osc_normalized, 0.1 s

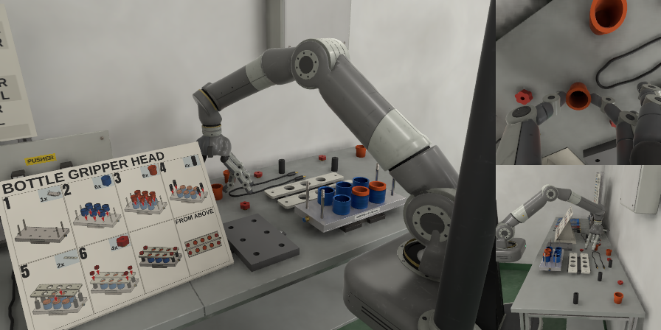R 712 154 44, 0 0 -100, -57 -82 0, 39, tips 0 -32 175, 30 108 169, 0 30 178, -30 108 169. Base. Camera -268 625 524, 80 -48 -36, -53 -85 -4

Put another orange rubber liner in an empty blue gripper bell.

[0.001, -0.003, 0.005, 0.000, 0.000, 0.000, 0.69, 0.000, 0.000, 0.000, 0.000, -0.016, 0.010, 0.000, 0.000, 0.000, 0.000, -0.016, 0.010, 0.000, 0.000, 0.000]
